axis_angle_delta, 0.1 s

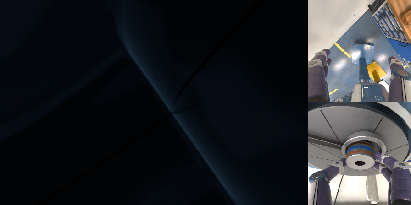R 608 -689 1073, 46 -24 -85, 37 93 -6, 53, tips 0 -35 145, 12 37 146, -12 34 146. L 534 108 1339, 0 0 -100, 1 -100 0, 126, tips 0 75 145, 12 -74 147, -12 -74 147. Camera 170 -451 1367, 93 3 -35, 3 -100 -1

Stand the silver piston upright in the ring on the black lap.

right position: -0.2 0.1 -0.2; rotation: -0.84 -0.36 -0.41 0.1; gripper: 3.9; thumb: 0.0 3.4 -1.2; index: 0.0 -3.1 -0.8; middle: 0.0 -2.6 -0.7
left position: -0.1 0.1 0.0; rotation: -0.35 -0.69 -0.63 0.2
